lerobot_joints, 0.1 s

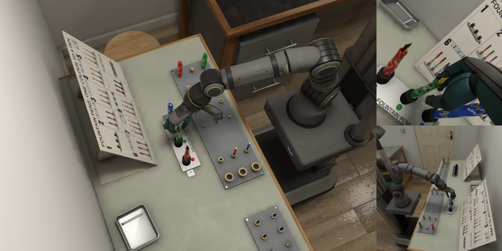R joints -18 14 -29 93 18 40 -19, 559 -33 965, 0 0 -100, 100 1 0, 19, tips 13 23 105, 18 54 105, 3 55 105. Torso joints 432. Base. Camera 776 476 2148, -19 -39 -90, -92 38 3
{"j1.pos": -18.3, "j2.pos": 13.7, "j3.pos": -29.1, "j4.pos": 93.0, "j5.pos": 18.5, "j6.pos": 39.5, "j7.pos": -18.8, "grip.pos": 23, "thumb_x.pos": 12.7, "thumb_y.pos": 23.2, "thumb_z.pos": 104.9, "index_x.pos": 17.9, "index_y.pos": 53.7, "index_z.pos": 105.0, "middle_x.pos": 3.4, "middle_y.pos": 55.0, "middle_z.pos": 105.1, "t1.pos": 432.2, "forward.pos": 0.0, "left.pos": 0.0, "turn_left.pos": 0.0}

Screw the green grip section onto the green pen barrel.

{"j1.pos": -18.8, "j2.pos": 14.1, "j3.pos": -29.0, "j4.pos": 92.7, "j5.pos": 18.1, "j6.pos": 39.3, "j7.pos": -17.9, "grip.pos": 24, "thumb_x.pos": 12.5, "thumb_y.pos": 23.9, "thumb_z.pos": 104.0, "index_x.pos": 17.8, "index_y.pos": 55.1, "index_z.pos": 105.0, "middle_x.pos": 3.3, "middle_y.pos": 54.7, "middle_z.pos": 105.1, "t1.pos": 432.2, "forward.pos": 0.1, "left.pos": 0.1, "turn_left.pos": 0.0}
